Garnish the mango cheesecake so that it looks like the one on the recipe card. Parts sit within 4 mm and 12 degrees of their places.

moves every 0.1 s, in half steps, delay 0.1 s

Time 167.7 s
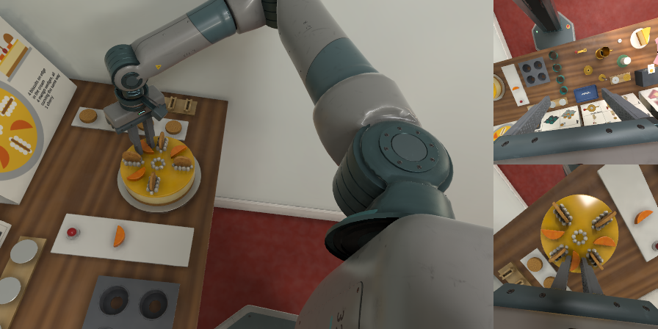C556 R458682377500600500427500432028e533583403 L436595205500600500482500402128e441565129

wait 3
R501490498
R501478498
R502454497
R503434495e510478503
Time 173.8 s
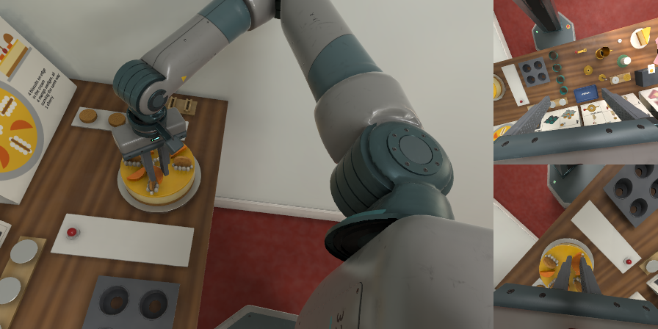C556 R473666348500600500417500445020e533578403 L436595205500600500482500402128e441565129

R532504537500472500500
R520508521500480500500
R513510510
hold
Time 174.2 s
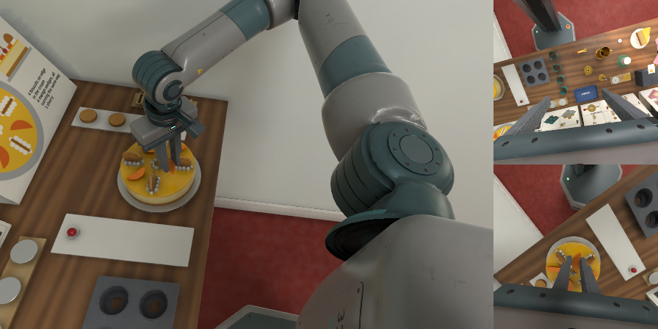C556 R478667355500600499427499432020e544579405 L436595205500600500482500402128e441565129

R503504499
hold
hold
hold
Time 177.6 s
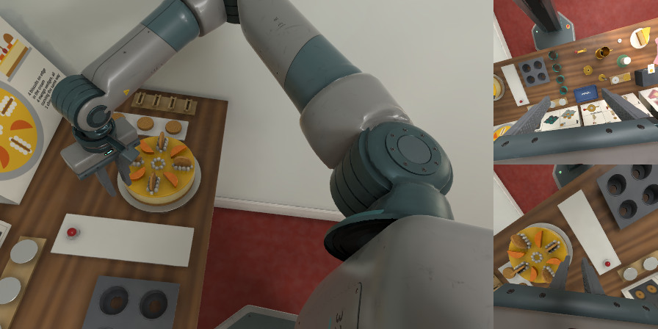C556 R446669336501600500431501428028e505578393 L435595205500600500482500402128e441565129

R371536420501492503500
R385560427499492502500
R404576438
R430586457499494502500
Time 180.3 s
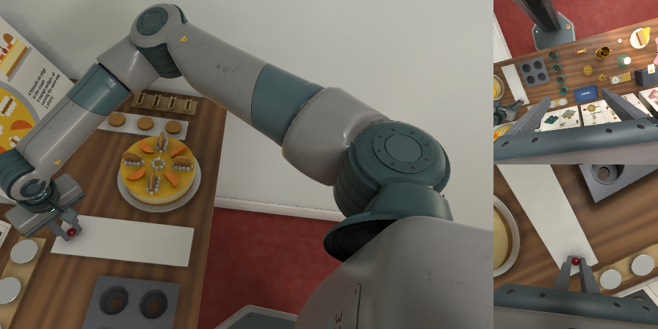C556 R422697322500600500435500424019e480594373 L435595205500600500482500402128e441565129

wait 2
R503488499
R504474500
R508448502
R515422511
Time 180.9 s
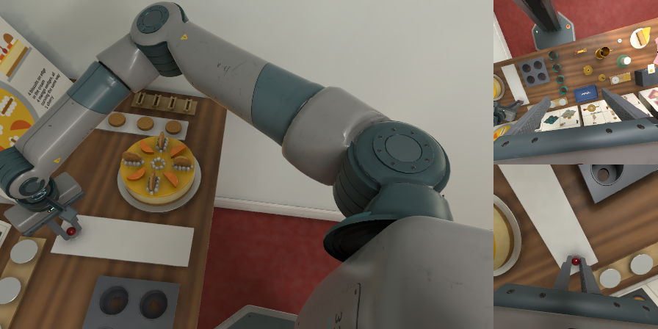C556 R422694322500600500435500424019e481592374 L435595205500600500482500402128e441565129

R527400525
R544388539
R558382555e568432562
R571386564e578436564
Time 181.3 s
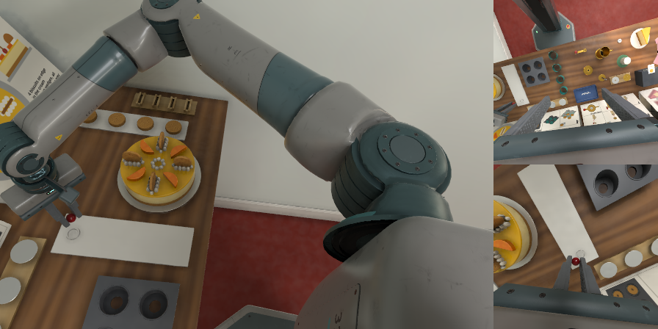C556 R427678327500600500435500424019e488584381 L435596205500600500482500402128e441565129

R576406572e587448565
R579432571e590464559
R581460572e592482556
R583480571e592492549
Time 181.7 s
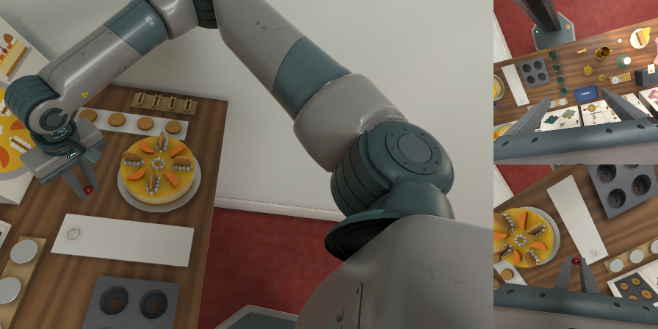C556 R439666338500600500435500424019e502577391 L436595205500600500482500402128e441565129

R582492573e595500548
R581498572e596500542
R579500571
R581500572500500500500
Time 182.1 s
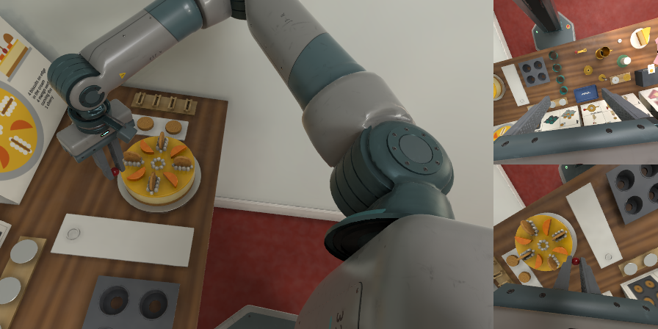C556 R449665348500600500435500424019e514576397 L436595205500600500482500402128e441565129

R580498569
R576496567
R567496560
R556498551
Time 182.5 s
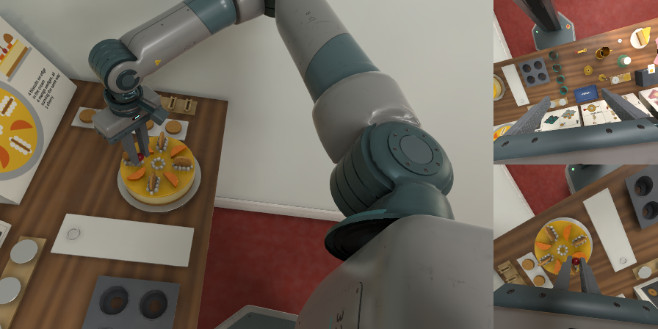C556 R461665359500600500435500424019e530577402 L436595205500600500482500402128e441565129

R540502535
R526508522
R515510511
R507508504
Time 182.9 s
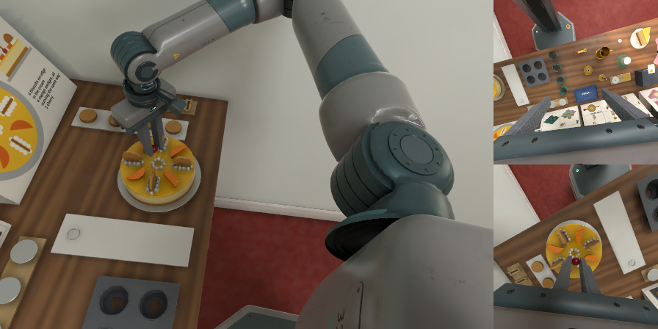C556 R467666365500600500435500424019e540578404 L436595205500600500482500402128e441565129

hold
hold
hold
R504522500
R505548503
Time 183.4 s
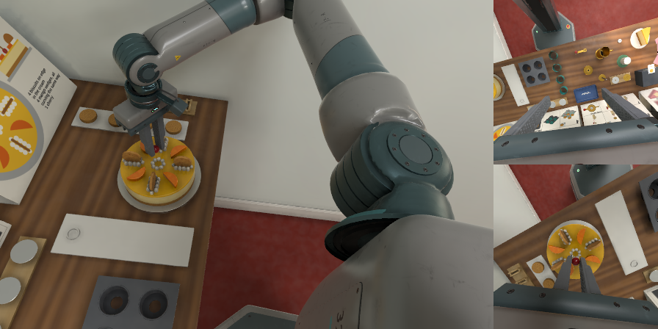C556 R468667365500600500435500424019e540578405 L436595205500600500482500402128e441565129

R506570506
R504576505e479514497
R503558502e481512496
R503536499
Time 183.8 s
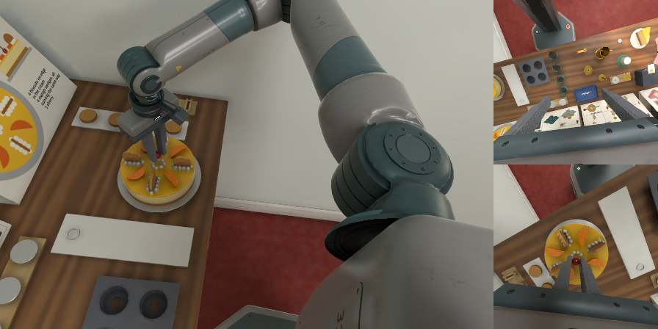C556 R468676366501600500435500424019e539581404 L436595205500600500482500402128e441565129

hold
R502504497500500500515
R501500498500500500509
hold
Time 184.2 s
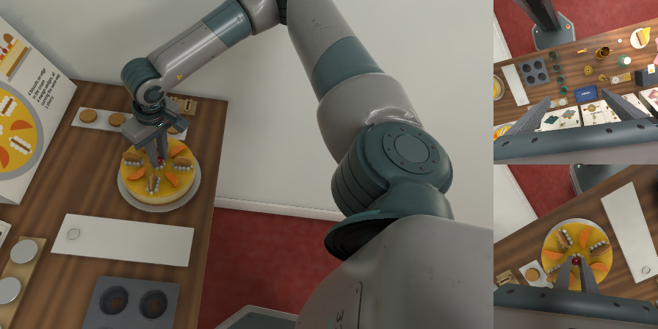C556 R468681366500600500435500424027e538581404 L436595205500600500482500402128e441565129

hold
hold
hold
R502486497
R502472497
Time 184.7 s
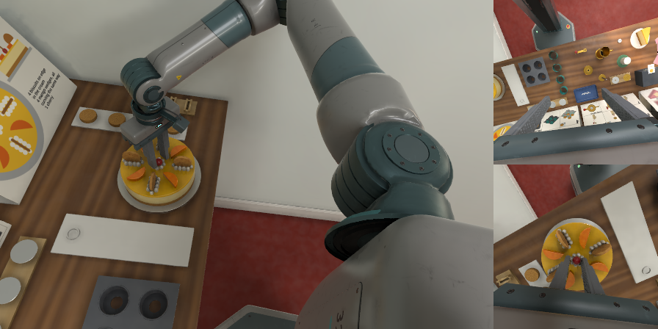C556 R468681366500600500435500424028e538582404 L436595205500600500482500402128e441565129

R502442497
R504416493500500500540
R511394481500500500540
R520384465500500500540
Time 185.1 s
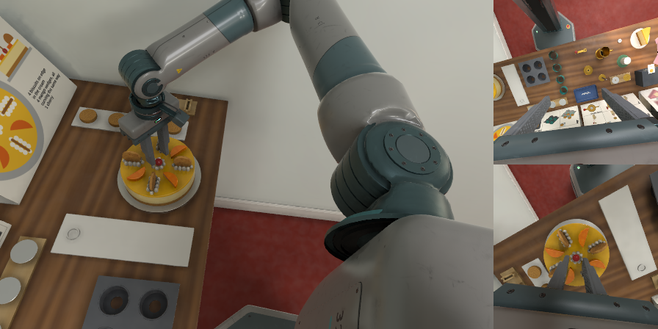C556 R468674366500600500435500424048e540580404 L436595205500600500482500402128e441565129

R528380456500500500540
R531380455500500500539
R526396467e512470500
R518418481
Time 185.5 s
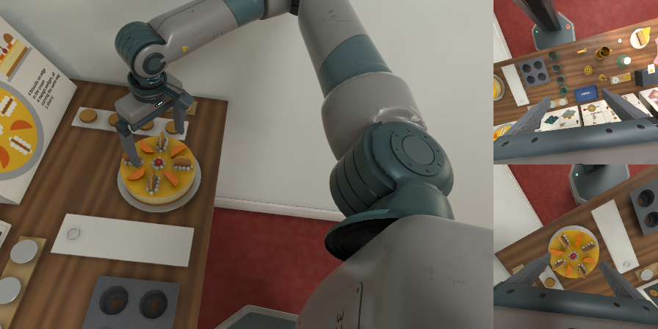C556 R472654360499600500435499424128e544575405 L436595205500600500482500402128e441565129

R509450492
R504476498
hold
hold
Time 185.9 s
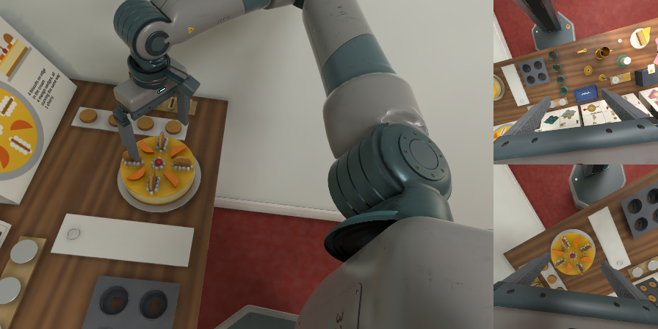C556 R473646359499600500435499424128e545573405 L436595205500600500482500402128e441566129

hold
hold
hold
hold
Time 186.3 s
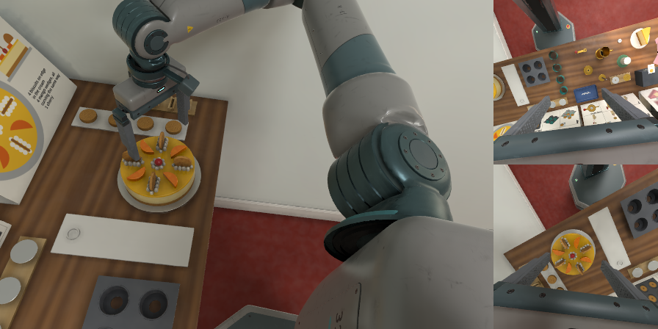C556 R473646359500600500435500424128e545573405 L436595205500600500482500402128e441566129

hold
hold
hold
hold
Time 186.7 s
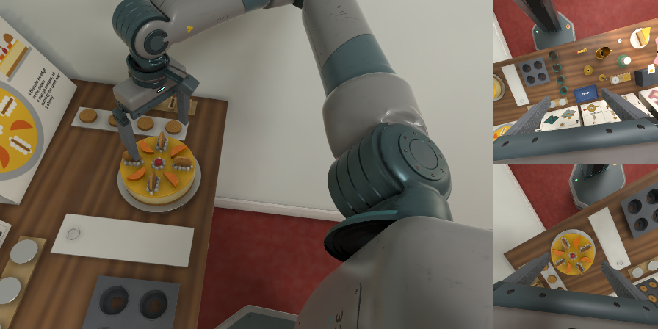C556 R473646359500600500435500424128e545573405 L436595205500600500482500402128e441566129

done
